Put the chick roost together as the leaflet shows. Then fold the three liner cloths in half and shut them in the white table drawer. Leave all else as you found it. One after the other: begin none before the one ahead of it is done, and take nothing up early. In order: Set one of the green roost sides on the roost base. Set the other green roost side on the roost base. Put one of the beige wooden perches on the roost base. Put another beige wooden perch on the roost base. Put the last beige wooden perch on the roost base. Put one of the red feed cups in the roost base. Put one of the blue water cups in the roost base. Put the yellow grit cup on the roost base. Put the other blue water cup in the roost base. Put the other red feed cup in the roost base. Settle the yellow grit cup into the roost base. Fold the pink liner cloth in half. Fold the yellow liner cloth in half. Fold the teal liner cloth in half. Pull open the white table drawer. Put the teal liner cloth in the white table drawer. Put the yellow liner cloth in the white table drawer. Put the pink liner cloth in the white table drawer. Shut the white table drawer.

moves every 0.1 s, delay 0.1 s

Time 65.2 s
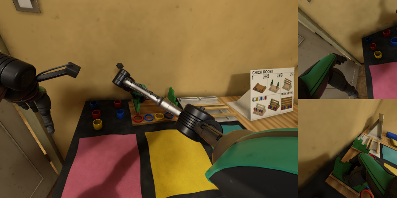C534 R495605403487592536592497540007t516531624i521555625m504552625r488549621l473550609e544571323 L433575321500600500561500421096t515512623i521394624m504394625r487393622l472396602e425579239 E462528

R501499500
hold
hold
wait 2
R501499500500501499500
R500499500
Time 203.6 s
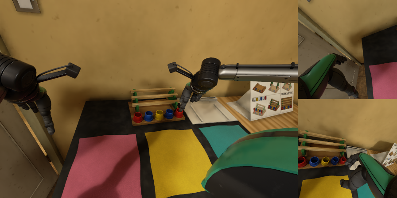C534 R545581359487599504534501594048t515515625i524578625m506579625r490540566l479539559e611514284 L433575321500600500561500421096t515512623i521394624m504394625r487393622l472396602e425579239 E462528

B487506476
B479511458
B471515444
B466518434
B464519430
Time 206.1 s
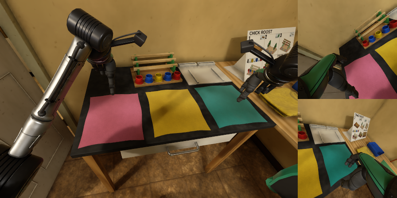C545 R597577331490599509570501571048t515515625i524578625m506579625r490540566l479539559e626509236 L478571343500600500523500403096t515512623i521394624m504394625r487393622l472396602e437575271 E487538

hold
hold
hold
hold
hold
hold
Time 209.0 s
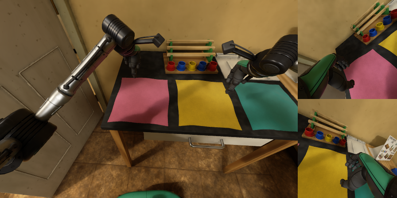C550 R577587339494600504544499590045t515516624i521575626m504577626r488578622l472579609e626549251 L489586358500600499492499400045t515484624i521424626m504423625r488422622l472421609e430573281 E497542

R461512525500486499500 L488518511500504500500t500499500i500499500
R461512525500485499500 L489517512500504499500i500499500
R461513525500485499500 L488517512500504499500
R462512525500485498500 L488518511500504500500
R462512525500485498500 L488518511501504500500
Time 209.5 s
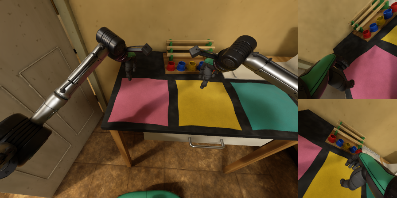C550 R557594352496600501519499598045t515517625i521577626m504577626r488578622l472579609e614562267 L483595364500600499485499401045t515483624i521423625m504424625r488422622l473421609e427575278 E497542

R462512525500485498500 L489518511501504500500
R461513525500486499500 L489517512500504500500
R462515525500487499500 L488517512500504500500
R464517524501489499500 L488516512501504500500
R466522520501493500500 L488517511501504500500
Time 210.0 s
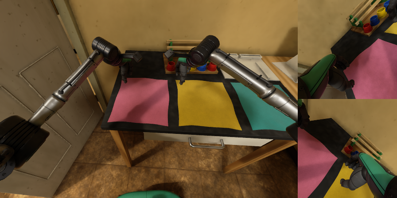C550 R537601365500600499493501600045t515517625i521577626m504577626r488578622l472579609e597567280 L477605370500600499477499403045t515483624i521423625m504424625r488422622l473421609e426576277 E497542

R467528517 L489517511500504500500
R473526513e475505510 L491514509500503500500
R481520509 L493510508501502500500
R491511505501501500500 L496506504
L499502501500501500500
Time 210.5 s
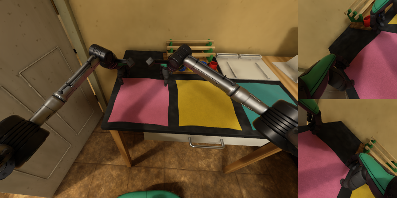C550 R522612373500600499486501599045t515517625i521577626m504577626r488578622l472579609e583570286 L471613376500600500471500404045t515483624i521423625m504424625r488422622l473421609e427576277 E497542

R500500500
hold
hold
hold
R500501500 L501501500
R500506499 L502506499
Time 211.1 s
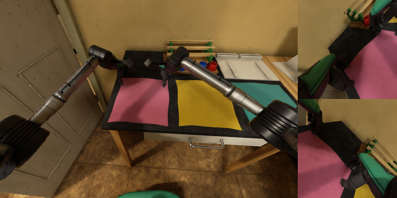C550 R521614373500600500487500599045t515517625i521577626m504577626r488578622l472579609e582570287 L471613376500600500471500404045t515483624i521423625m504424625r488422622l473421609e427576278 E497542

R500510499 L503510499
R500511499 L502510500
R500508499 L501508500
R500505499 L500506499
R500505499 L500506499
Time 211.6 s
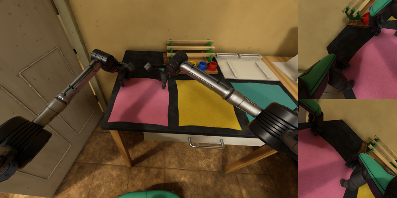C550 R521617374500600500487500599045t515517625i521576625m504576625r488578622l472579609e582572286 L472617376500600500471500404045t515483624i521423625m504424625r488422622l473421609e428577278 E497542

hold
hold
hold
R500504500 L500505499
Lm500499500
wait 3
L500504500i501500500
hold
hold
Rt500505500i500495500m500495500r500495500l500495500 Lt500496500i500504500m500504500r500505500l500505500
Lt500495500i500505500
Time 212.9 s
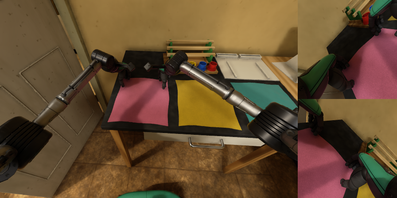C550 R521617374500600500487500599045t515517625i521576625m504577625r488578622l472579609e582572286 L472617376500600500471500404045t515483624i521423625m504423625r488423622l473421609e428577278 E497542

Ri500494500m500495500r500494500l500494500 L500505499m500505500r500505500l500505500
Rt500506500i500494500m500494500r500494500l500495500 Lt500494500i500505500m500505500r500505500l500505500
Ri500494500m500494500r500494500l500495500 Li500505500m500504500r500505500l500505500
R501504500t501507500i500493500m500494500r500494500l500495500 L500505500t501498500i500506500m500505500r500505500l500505500
Rt501508499i500493499m500494499r500494500l500495500 Li500502499m500505500r500505500l500505500
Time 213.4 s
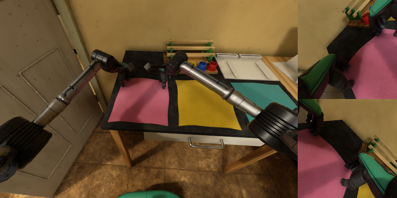C550 R521617374500600500487500599037t514518625i521570626m504571626r488568622l472570609e582572286 L472617376500600500471500404039t514482625i521425626m504431625r488431622l472430609e428577278 E497542

Rt501508499i500492499m500494499r500494500l500495500 Lm500504500r500505500l500505500
Rt500508499i500496499m500494499r500494500l500495500 Lm500505500r500505500l500505500
Rm500495500r500494500l500495500 Li500499500m500505500r500505500l500505500
Rt500505500m500496500r500494500l501495500 Lm500505500r500505500l500505500
Rt500505500i500497499m500496500r500494500l501495500 L499504499m500505500r500505500l500505500
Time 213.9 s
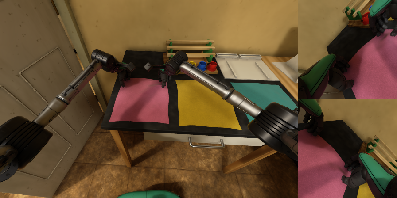C550 R521617374500600501487499599024t515526624i521569626m504562625r488558622l472562609e582572286 L472617376500600500471500404036t514482625i521426625m504436625r488439622l472438609e428577278 E497542

Rt500506500i500498499m500495500r500494499l500495500 Lt501493499i500501500m500501499r500496500l500496500
Rt500507499r500494499l500495500 Lt501489498i500504500m500502499r500495500
Rt500502499m500495500r500495500l500495500 L499505500t501487498i500506500m500503499r500496500
Ri500501500m500495500r500496500l500495500 Ll500499500
R501504501m500495500r500497500l500495500 Lt501493499i500506499m500503499r500501500l500501500
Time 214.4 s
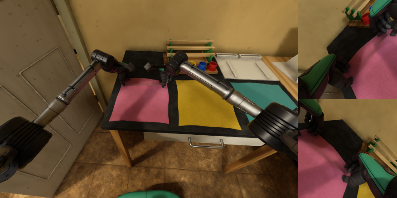C550 R521617373500600500487500599018t515529625i521567625m504556625r488550622l472554609e582572286 L472617377500600501470501404023t515471623i521427625m504439625r488437622l472435609e428577278 E497542

Rt500502500m500495500l500496500 Lt500495499i500506499m500503499r500503500l500503500
Rt500505499m501499499r500508500l500504500 L499505498i500506499m500503500
R500500500500500500500t501509498i500497500m501498499l500507500 L500500500500500500500t499503502i500499500m500501501r500504500l500503500
Rt501513497i499495499m501497498r500506500 Lt499502502m500503501r500505500l500505500
Lt499501502m500504501r500505500l500505500
